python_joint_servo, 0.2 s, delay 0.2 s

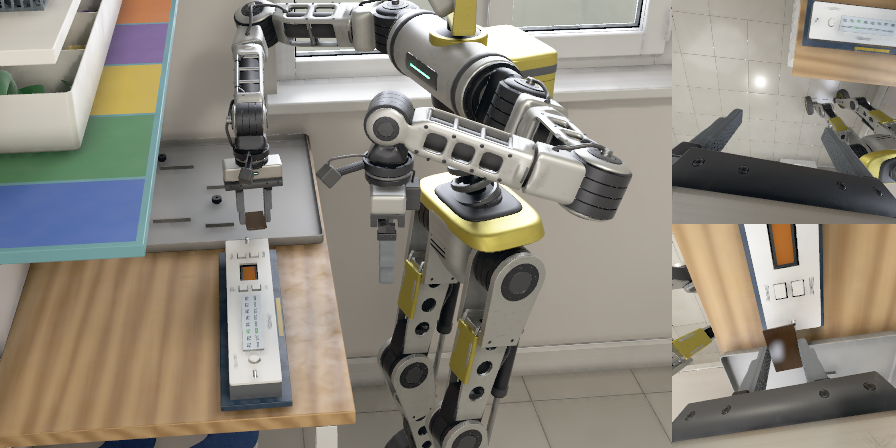R joints 85 45 -107 114 78 -73 -7, 380 -167 94, 0 0 -100, 98 -21 0, 39. L joints 110 80 -91 111 -79 107 -172, 358 380 318, 0 0 -100, -42 -91 0, 110. Torso joints 484. Base. Camera 894 1469 1075, -33 -80 -51, -92 39 -1
right.servo_j([1.479, 0.789, -1.861, 1.985, 1.361, -1.274, -0.119])
right.gripper.move(0.039)
left.servo_j([1.925, 1.398, -1.584, 1.942, -1.385, 1.861, -3.008])
left.gripper.move(0.110)
torso.move(0.484)
base.move(0.000, 0.000, 0.000)

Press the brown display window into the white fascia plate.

right.servo_j([1.451, 0.587, -1.814, 1.817, 1.389, -1.296, -0.038])
right.gripper.move(0.000)
left.servo_j([1.925, 1.398, -1.583, 1.942, -1.384, 1.862, -3.008])
